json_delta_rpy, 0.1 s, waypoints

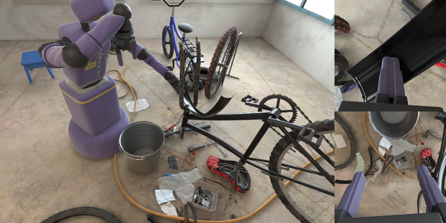R 377 19 780, 0 0 -100, 0 100 0, 68. L 390 488 352, 45 46 -77, 6 -87 -49, 0. Camera 941 -456 1158, -43 59 -68, 79 61 3

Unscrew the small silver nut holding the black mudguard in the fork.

{"right": {"position": {"x": 0.1, "y": -0.4, "z": -0.1}, "rotation": {"roll": -0.2, "pitch": 0.1, "yaw": 0.0}}, "left": {"position": {"x": 21.5, "y": 16.0, "z": -0.6}, "rotation": {"roll": 2.6, "pitch": -1.0, "yaw": 0.4}}}
